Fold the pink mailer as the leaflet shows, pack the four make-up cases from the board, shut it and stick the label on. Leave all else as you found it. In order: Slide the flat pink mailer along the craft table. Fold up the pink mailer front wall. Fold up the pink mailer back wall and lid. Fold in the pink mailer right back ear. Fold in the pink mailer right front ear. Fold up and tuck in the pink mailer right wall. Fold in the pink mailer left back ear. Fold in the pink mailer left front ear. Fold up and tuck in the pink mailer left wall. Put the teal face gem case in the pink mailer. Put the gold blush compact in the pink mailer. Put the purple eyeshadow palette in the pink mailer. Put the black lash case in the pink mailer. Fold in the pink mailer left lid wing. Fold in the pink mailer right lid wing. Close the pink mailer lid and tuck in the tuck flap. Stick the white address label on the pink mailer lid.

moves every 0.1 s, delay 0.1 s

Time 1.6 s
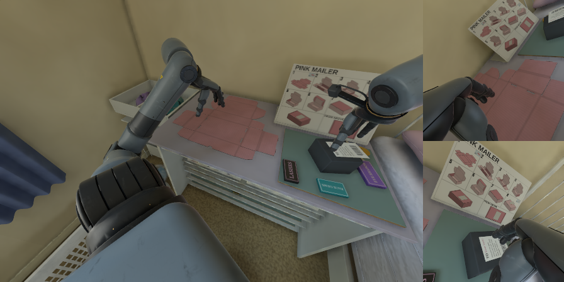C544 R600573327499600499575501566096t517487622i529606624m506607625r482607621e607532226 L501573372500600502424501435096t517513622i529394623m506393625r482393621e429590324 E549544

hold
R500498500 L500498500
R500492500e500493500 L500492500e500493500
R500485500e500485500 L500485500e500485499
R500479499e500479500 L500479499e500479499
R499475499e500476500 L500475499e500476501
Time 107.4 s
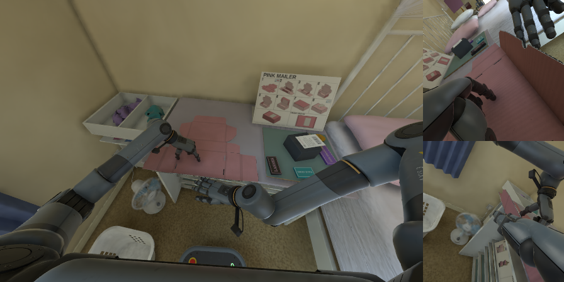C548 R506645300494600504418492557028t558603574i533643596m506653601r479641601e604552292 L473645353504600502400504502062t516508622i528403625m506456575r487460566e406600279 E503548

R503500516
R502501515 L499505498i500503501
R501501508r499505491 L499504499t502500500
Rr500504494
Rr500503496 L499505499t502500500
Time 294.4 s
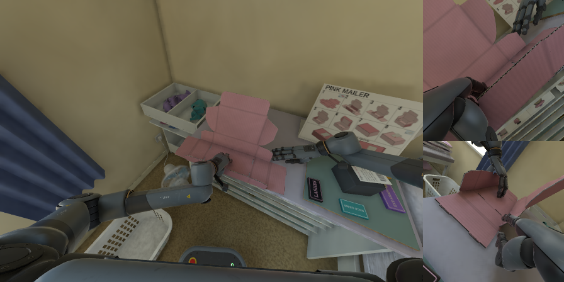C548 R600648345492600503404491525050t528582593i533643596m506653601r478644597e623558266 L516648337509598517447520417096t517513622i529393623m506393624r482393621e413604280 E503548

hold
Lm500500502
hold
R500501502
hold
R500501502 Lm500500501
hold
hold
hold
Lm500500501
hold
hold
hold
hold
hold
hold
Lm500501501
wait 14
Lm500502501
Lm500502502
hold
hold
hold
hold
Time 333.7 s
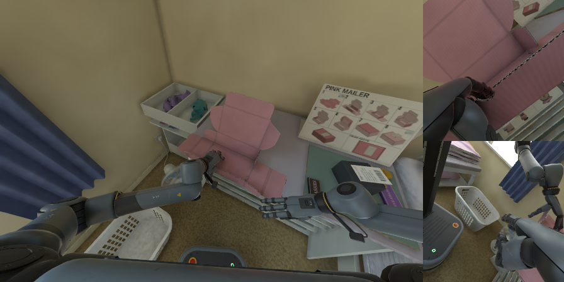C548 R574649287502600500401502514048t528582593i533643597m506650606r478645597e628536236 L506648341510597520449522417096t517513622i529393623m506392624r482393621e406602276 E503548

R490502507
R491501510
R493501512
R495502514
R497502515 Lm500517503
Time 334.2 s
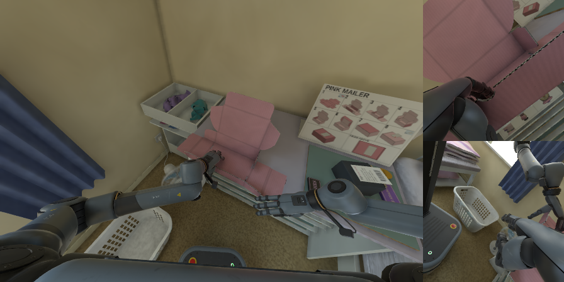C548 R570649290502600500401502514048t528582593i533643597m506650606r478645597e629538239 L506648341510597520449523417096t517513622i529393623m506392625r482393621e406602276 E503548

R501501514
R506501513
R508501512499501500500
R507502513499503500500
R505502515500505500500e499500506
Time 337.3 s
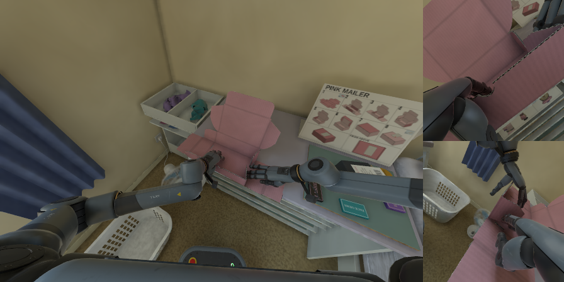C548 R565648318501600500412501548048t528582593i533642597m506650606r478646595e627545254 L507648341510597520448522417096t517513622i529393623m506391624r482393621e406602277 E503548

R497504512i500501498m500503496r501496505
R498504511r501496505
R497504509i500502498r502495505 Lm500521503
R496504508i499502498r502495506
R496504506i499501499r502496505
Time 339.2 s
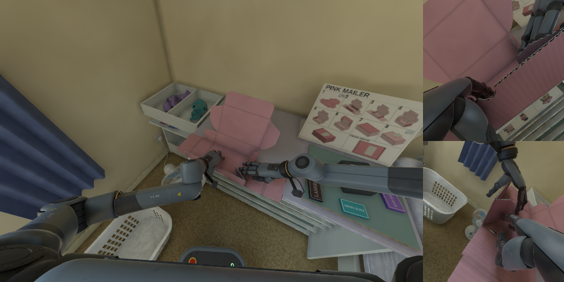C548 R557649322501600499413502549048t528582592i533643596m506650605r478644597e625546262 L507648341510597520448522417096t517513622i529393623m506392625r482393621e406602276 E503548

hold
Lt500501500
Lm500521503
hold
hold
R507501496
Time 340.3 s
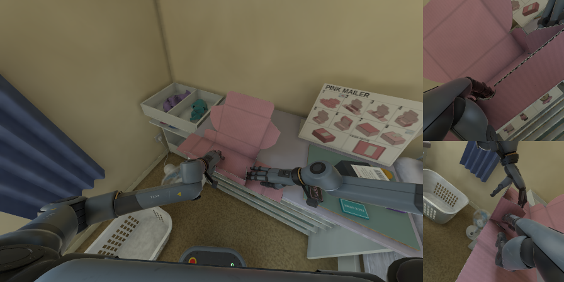C548 R566648314499600501413499549048t528582593i533643596m506650605r478645597e628544250 L506648342510597520448522417096t517513622i529393623m506392624r482393621e406602277 E503548

R509500480504506505500 Lm500522504
R507500484504505504500
R505501487502504503500
R504501491502504503500
R504501491502504503500
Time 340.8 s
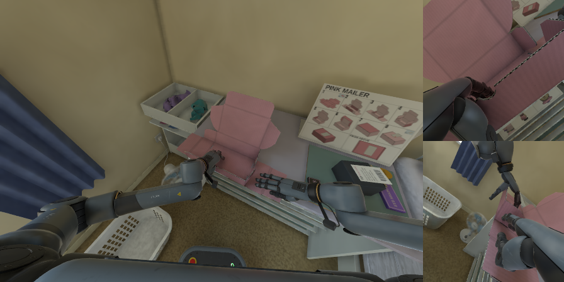C548 R571647304491599507418489557048t528582593i533643596m506650605r478645597e629540235 L507648342510597520448522417096t517513622i529393623m506392625r482393621e406602277 E503548

R504502489502504502500 Lm500522503
R502501490502503502500
R501501487502504503500
R500502483504507504500
R499504479505510505500
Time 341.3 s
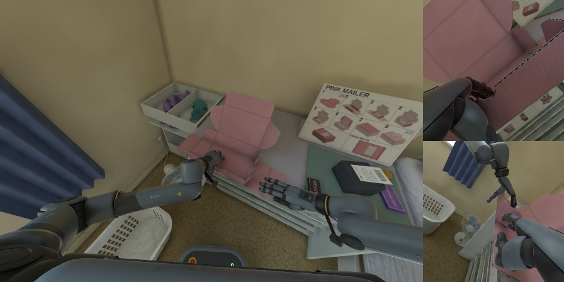C548 R571647297486598512423481561048t528582593i533643596m506650605r478645597e627533233 L507648342510597520448522417096t517513622i529393623m506393625r482393621e406602277 E503548

R495509479505512505500
R488514480505513505500e506520484
R484516480505513505500e508534467
R485516479505514504500e504540453 Lm500522502
R485516480506514504500e498541449
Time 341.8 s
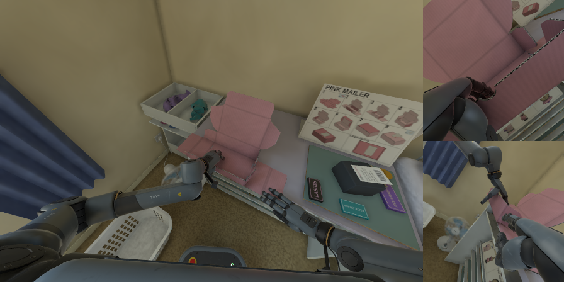C548 R566652285480595526441468574048t528582593i533643596m506650605r478645597e628538227 L507648341510597520448522417096t517513622i529393623m506393625r482393621e406602276 E503548

R485517481506514504500
R489521487506513504500
R494529494505511503500
R497534499504508503500
R499535502504507502500
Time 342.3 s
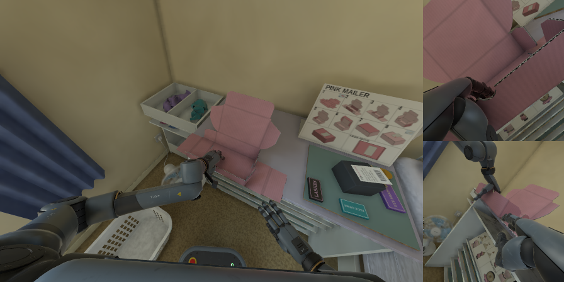C548 R560662277483589541463455582048t528582593i533643596m506650605r478645597e623561202 L507648342510597520448522417096t517513622i529393623m506393624r482393621e406602277 E503548

R499524502503505501500
hold
R501502501
Lm500522503
hold
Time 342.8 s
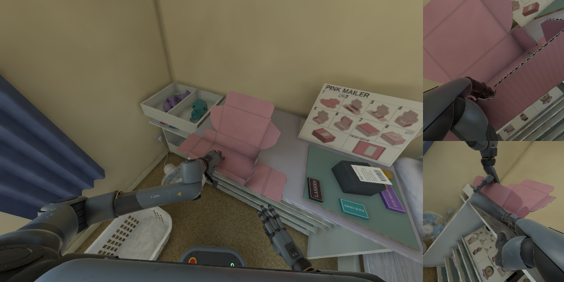C548 R560672277484587546470451582048t528582593i533643596m506650605r478645597e617573197 L507648342510597520448522417096t517513622i529393623m506393624r482393621e406602277 E503548

R502500506
R504500511
R505501514499500501500
R505501514 Lm500522503
R505501513
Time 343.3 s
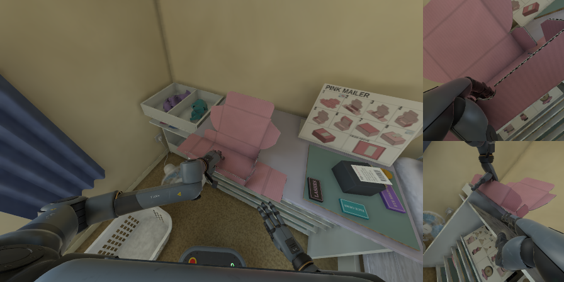C548 R561672281483587546470451582048t528582593i533643596m506650605r478645597e618574198 L507648342510597520448522417096t517513622i529393623m506393624r482393621e406602277 E503548

R505501513
R505501514
R505501513
R503501509
hold
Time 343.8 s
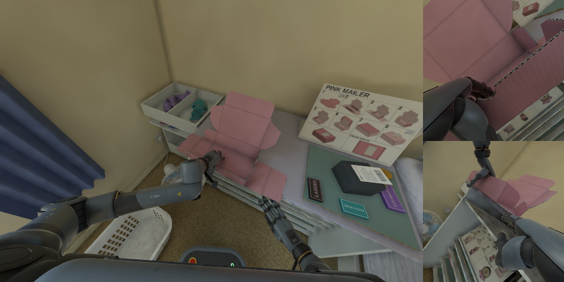C548 R564672287483587546470451582048t528582593i533643596m506650605r478645597e618575200 L507648342510597520448522417096t517513622i529393623m506393624r482393621e406602276 E503548

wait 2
Lm500522504
hold
R501497501
R501491501
R503488501500499500500 Lm500522503
R504488501499498500500
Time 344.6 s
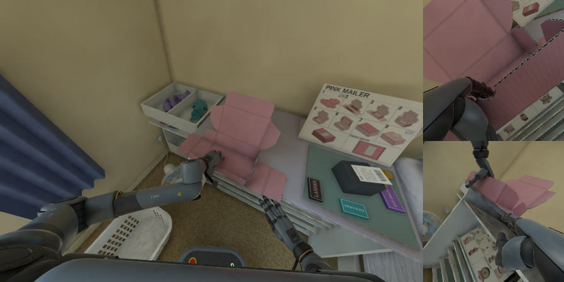C548 R564670287483587546470451582048t528582593i533643596m506650605r478644597e619573201 L507648342510597520448522417096t517513622i529393623m506393625r482393621e406602277 E503548

R506488502499497500500
R506489503500497500500
R507490506500496500500
R507490507500495500500 Lm500521502
R507490508500494500500
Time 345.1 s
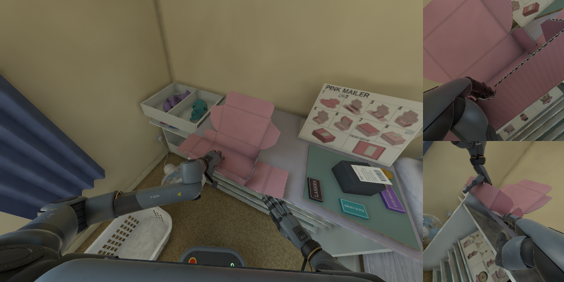C548 R567663288481587545466452580048t528582593i533643596m506650606r478644597e623565204 L507648342510597520448522417096t517513622i529393623m506393625r482393621e406602277 E503548

R507490509500494500500
R507491510500493500500
R507491509500493501500
R507492510500493501500
R507492511500493500500
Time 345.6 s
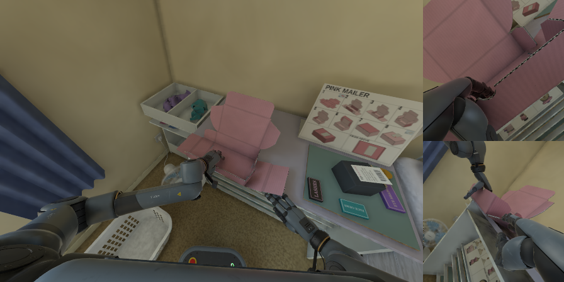C548 R570658291476588542456452576047t528582593i533643596m506649607r478644597e626557211 L507648342510597520448522417096t517513622i529393623m506393624r482393621e406602277 E503548

R507492511500493500500
R507492511500494500500
R507492513500494501500
R506492513500494501500 Lm500522503
R506492513500494501500
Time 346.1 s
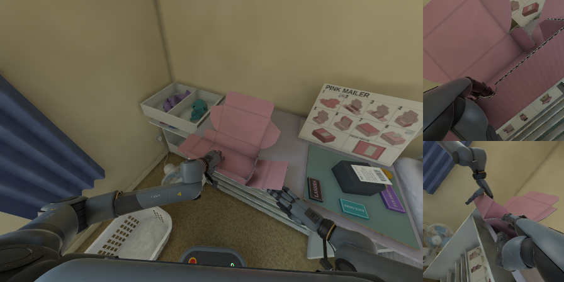C548 R573653296471588538446452569047t528582593i533643596m506649607r478644597e628550219 L507648341510597520448522417096t517513622i529393623m506392624r482393621e406602277 E503548

R506492513500494501500 Lm500523503
R505492513499494500500 Lm500524503
R504492513499494500500t500500499m500506493
R504491514499495501500i500499501 Lm500525503
R504492514499495501500 L496520497m500526503
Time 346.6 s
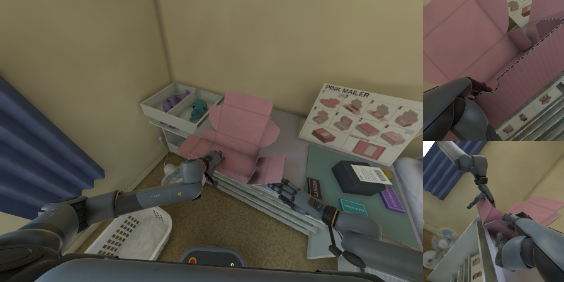C548 R575649301467588533437453562047t528582592i533643596m506648608r478644597e629546225 L507648341510598520448522418096t517513622i529393623m506390624r482393621e406602277 E503548

R503494510500497501500 Lm500527503
L495520497m500528503
Lm500529502
hold
Rm500504495 Lm500530502
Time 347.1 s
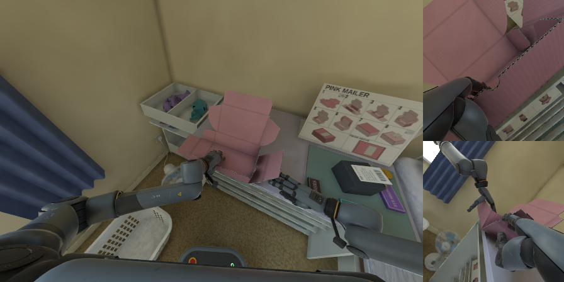C548 R576646304466589531433453558047t528582592i533643596m506649606r478644597e629545227 L507648341510597520448522418096t517513622i529393623m506389624r482393621e406602277 E503548

Rm500503496 Lm500531502
R502500506500499501500
R506499512499497500500 Lm500532502
R508499516499496500500t500500501
R508498516500495500500 Lm500533502
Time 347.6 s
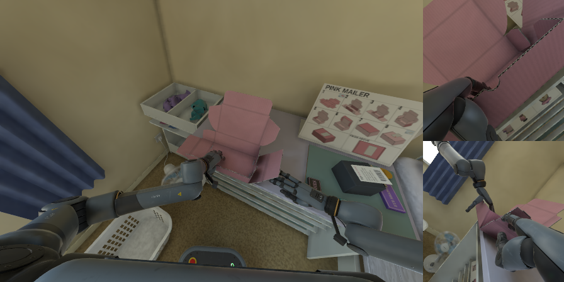C548 R578646306464588531433453557047t528582592i533642597m506649606r478644597e629546228 L507648341510597520448522418096t517513622i529393623m506390624r482393621e406602277 E503548

R508498515500495501500 Lm500533501
R508498515500496501500 Lm500534501
R506497515500495500500
R502494515499495499500 Lm500535501
R499492515499495499500
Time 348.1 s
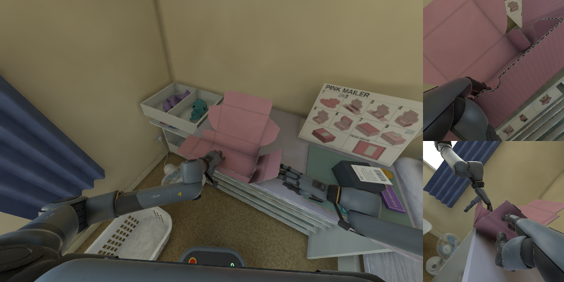C548 R581645314461588527428452551047t528582593i533642597m506649606r478644597e629551231 L507648341510597520447522418096t517513622i529393623m506390624r482393621e406602276 E503548

R497491514499495500500 Lm500535501
R495490513499495500500
R494490513499495499500
R493491513500496499500t500500499
R492491513500496499500 Lm500536501
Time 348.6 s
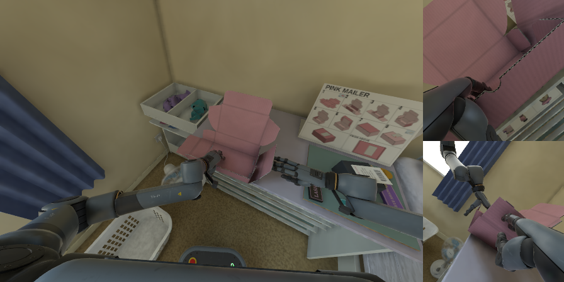C548 R580639320460589522423454544047t528582593i533642597m506649606r478644597e629552235 L507648342510597520447522418096t517513622i529393623m506391624r482393621e406602277 E503548

R491492512499496499500
R491492512499496499500
R494495509 Lm500536500
hold
hold
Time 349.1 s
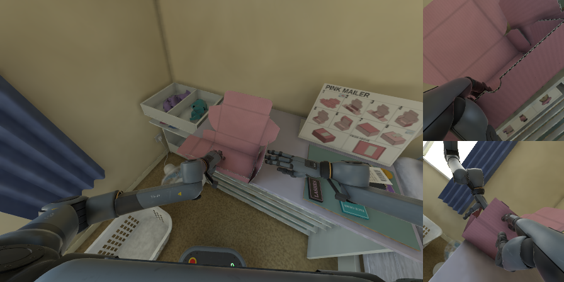C548 R576635325460590519419456539047t528582592i533642597m506649606r478644597e629553239 L507648341510597520447522418096t517513622i529393623m506391624r482393621e406602276 E503548

hold
hold
hold
R498500501
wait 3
Rt500499502i500500501m500501498
Rt497488514i499493508m500499500r500499502
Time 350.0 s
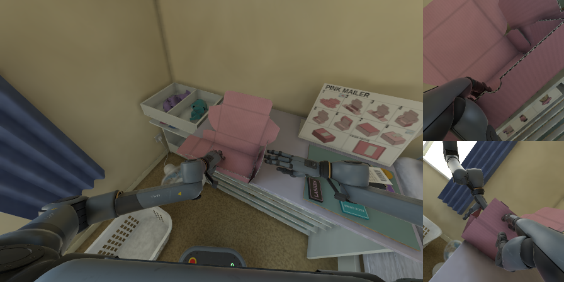C548 R576635325460590519420455539047t528582592i533642597m506649606r478644597e629553239 L507648342510597520447522418096t517513622i529393623m506391624r482393621e406602277 E503548

Rt493460530i498480518m500490507r501491509
Rt491428531i497472522m500475514r502479517
Rt493428518i497474517m500464515r503472519
Rt496443501i498482510r503475513 Lm500535501
Rt498470495m500485503r502484507
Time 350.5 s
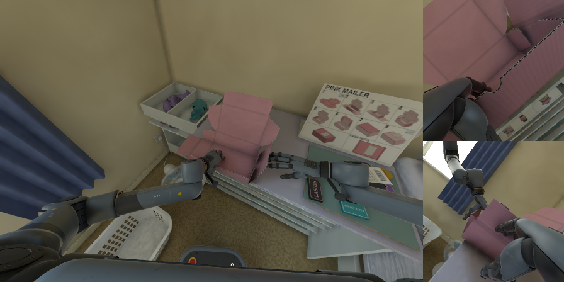C548 R576635325460590519420455539085t519517627i530616619m506623622r480624614e629553239 L507648342510597520447522418096t517513622i529393623m506391624r482393621e406602277 E503548

Rt499486496m500493500r501490503
Rr500496502
Rr500499501
hold
hold
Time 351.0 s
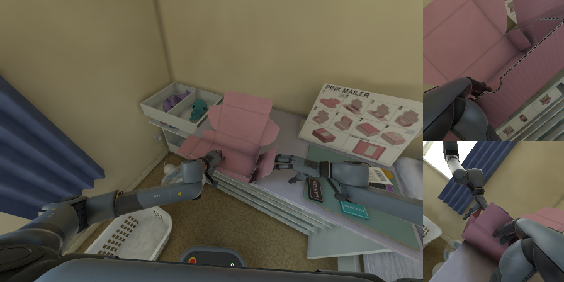C548 R576635325460590519420455539096t517487622i529607623m506605624r482607621e629553239 L507648342510597520447522418096t517513622i529393623m506391624r482393621e406602277 E503548

hold
Rm500501500
hold
hold
Rm500502500
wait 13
Rm500502499 Lm500534501
hold
hold
Rm500501500
Rt500509502i499493502m500497501r500497500
R496497503t500514502i499488502m500491501r501492500
R491494505500499501500t500517501i499485501m500488500r501489500
